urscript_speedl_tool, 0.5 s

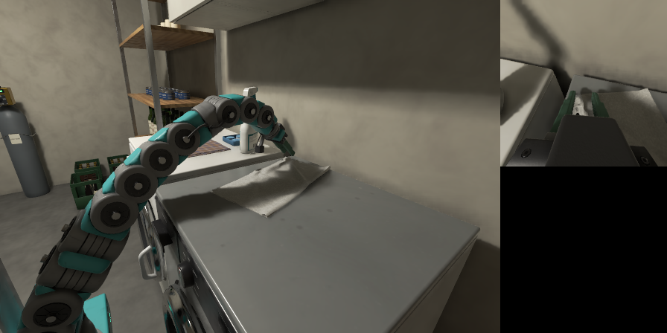R 151 265 842, 54 67 51, 68 1 -73, 31. Camera 1155, 1 37 93, 100 -2 0

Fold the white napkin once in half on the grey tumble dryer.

speedl(in_tool([0.006, 0.021, -0.055, -0.01, 0.02, -0.02]), a=5)
rq_move(112)
